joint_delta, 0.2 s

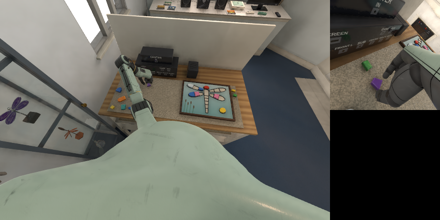R joints -31 43 62 -39 -108 87, 695 225 56, 0 -1 -100, 37 -93 0, 19, tips 19 29 148, 20 83 150, 8 52 89, -13 49 79. Torso joints 565. Camera 94 8 747, 47 5 -88, 12 -99 0

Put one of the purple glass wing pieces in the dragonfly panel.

R510498483507529505499t500500500i500500500m500500500r500500500
